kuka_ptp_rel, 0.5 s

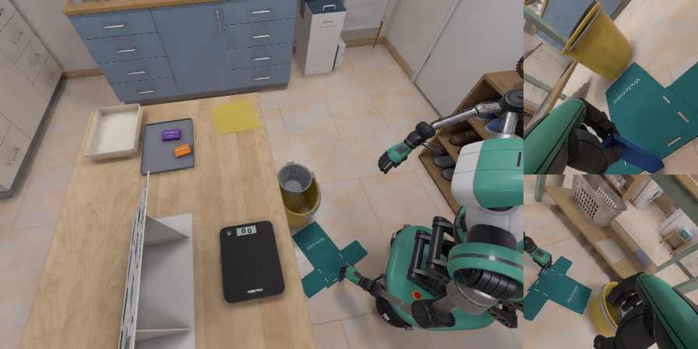R joints 58 108 -37 141 108 -37 -23, 446 -230 653, -1 0 -100, 58 82 -1, 50, tips 15 14 124, 21 79 126, 4 79 126, -12 80 122, -27 82 110. L joints 29 20 -57 47 -115 -25 139, 402 161 121, 27 6 -96, -85 48 -21, 8, tips 14 -35 124, 22 -57 126, 4 -58 126, -13 -50 122, -27 -53 109. Torso joints 6. Base. Camera 645 657 1657, 27 -48 -83, -88 -47 -2

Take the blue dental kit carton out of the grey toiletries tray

R: PTP_REL {A1 -1.66, A2 -2.71, A3 1.38, A4 -0.71, A5 -2.37, A6 -1.40, A7 -0.10}
L: PTP_REL {A1 0.17, A2 -0.15, A3 -0.13, A4 -0.36, A5 -0.03, A6 0.06, A7 0.17}
L: GRIP(0.0)
SET_base({forward 6.7, left -3.9, turn_left 0.01})
